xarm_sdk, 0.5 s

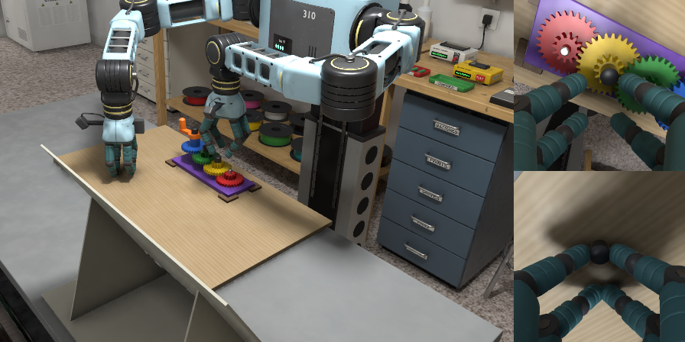R 521 -137 27, 0 0 -100, -65 -76 0, 12, tips 18 -14 131, 19 15 131, -19 8 131, -19 -4 131. L 345 11 86, 0 0 -100, 41 -91 0, 24, tips 18 23 132, 19 -17 131, -19 -17 131, -19 17 131. Base. Camera 1020 806 608, -61 -62 -49, -73 68 4
right.set_servo_cartesian([520.5, -136.6, 26.6, 179.9, -0.1, -40.6])
right.set_gripper_position(91)
right.move_thumb(18.4, -13.6, 130.8)
right.move_index(18.6, 14.6, 130.9)
right.move_middle(-18.6, 8.2, 130.7)
right.move_ring(-18.6, -3.9, 130.7)
left.set_servo_cartesian([344.8, 11.4, 85.8, -180.0, -0.2, 24.3])
left.set_gripper_position(180)
left.move_thumb(18.5, 22.5, 132.0)
left.move_index(18.6, -17.3, 130.9)
left.move_middle(-18.6, -17.3, 131.0)
left.move_ring(-18.6, 17.3, 130.9)
base.move(0.0, 0.0, 0.0)

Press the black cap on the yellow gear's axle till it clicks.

right.set_servo_cartesian([520.7, -136.8, 25.1, 179.9, -0.1, -40.6])
right.set_gripper_position(0)
right.move_thumb(18.4, -10.4, 129.1)
right.move_index(18.6, 8.7, 129.1)
right.move_middle(-18.6, 1.5, 127.8)
right.move_ring(-18.6, 2.3, 127.5)
left.set_servo_cartesian([348.1, 4.4, 73.0, -179.9, 0.0, 24.4])
left.set_gripper_position(193)
left.move_thumb(18.5, 21.3, 131.2)
left.move_index(18.6, -20.8, 130.6)
left.move_middle(-18.6, -20.9, 130.9)
left.move_ring(-18.6, 20.8, 130.6)
base.move(0.1, 0.0, 0.0)
